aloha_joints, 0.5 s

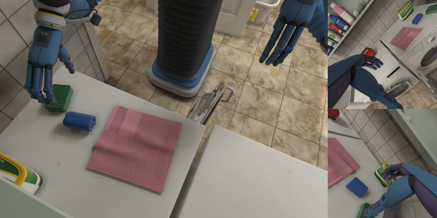R joints 78 13 -35 83 28 -89 20, 955 -61 1017, 21 -2 -98, 95 24 20, 106, tips 15 -19 142, 23 102 142, 6 102 142, -10 103 137. L joints 68 57 -17 121 66 -112 38, 620 417 1086, 0 0 -100, -100 0 0, 116, tips 15 27 139, 23 -111 142, 6 -111 142, -11 -112 137. Torso joints 231. Camera 1137 324 1508, -42 -18 -89, -42 91 2
[1.194, 0.988, -0.301, 2.105, 1.160, -1.957, 0.655, 1.00, 0.015, 0.027, 0.139, 0.023, -0.111, 0.142, 0.006, -0.111, 0.142, -0.011, -0.112, 0.137, 1.356, 0.222, -0.610, 1.444, 0.492, -1.549, 0.354, 0.91, 0.015, -0.019, 0.142, 0.023, 0.102, 0.142, 0.006, 0.102, 0.142, -0.010, 0.103, 0.137, 0.231]

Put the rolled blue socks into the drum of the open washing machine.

[1.195, 0.987, -0.301, 2.105, 1.160, -1.958, 0.656, 1.00, 0.015, 0.027, 0.139, 0.023, -0.111, 0.142, 0.006, -0.111, 0.142, -0.011, -0.112, 0.137, 1.319, 0.192, -0.659, 1.402, 0.457, -1.419, 0.348, 0.91, 0.015, -0.019, 0.141, 0.023, 0.102, 0.142, 0.006, 0.102, 0.142, -0.011, 0.103, 0.137, 0.230]
